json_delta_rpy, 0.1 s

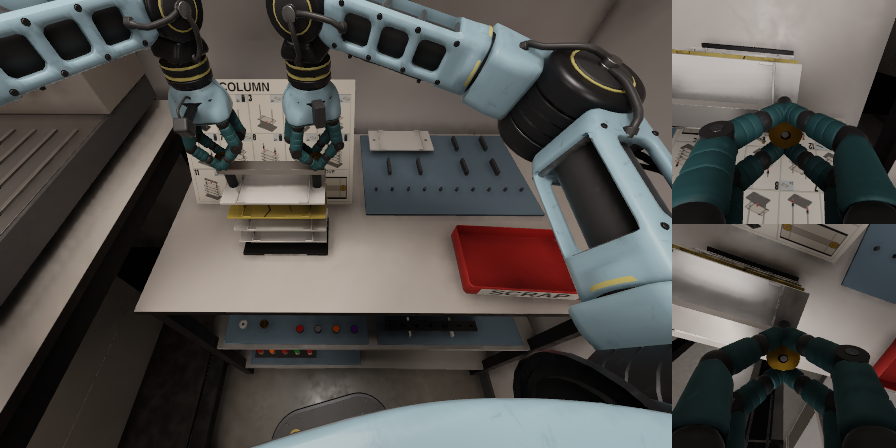R 510 -76 253, 0 0 -100, 7 -100 0, 0, tips 19 -5 129, 19 4 128, -19 3 128, -19 -4 129. L 550 83 252, 0 1 -100, 17 99 1, 0, tips 19 4 129, 19 -4 129, -19 -6 130, -19 7 130. Base. Camera 127 -19 574, 58 -14 -80, -24 -97 0

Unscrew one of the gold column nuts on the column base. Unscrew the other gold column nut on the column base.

{"right": {"position": {"x": 0.2, "y": 0.3, "z": 0.4}, "rotation": {"roll": 0.0, "pitch": 0.0, "yaw": 0.5}, "grip": 0.32, "thumb": {"thumb_x": 0.3, "thumb_y": -4.0, "thumb_z": -0.2}, "index": {"index_x": 0.0, "index_y": 4.9, "index_z": -0.1}, "middle": {"middle_x": 0.0, "middle_y": 5.0, "middle_z": -0.2}, "ring": {"ring_x": 0.0, "ring_y": -4.6, "ring_z": -0.4}}, "left": {"position": {"x": -0.5, "y": 0.3, "z": 0.1}, "rotation": {"roll": 0.0, "pitch": 0.0, "yaw": 0.4}, "grip": 0.32, "thumb": {"thumb_x": -0.2, "thumb_y": 4.2, "thumb_z": -0.6}, "index": {"index_x": 0.0, "index_y": -4.9, "index_z": 0.0}, "middle": {"middle_x": 0.0, "middle_y": -4.0, "middle_z": -0.2}, "ring": {"ring_x": 0.0, "ring_y": 4.3, "ring_z": -0.2}}}
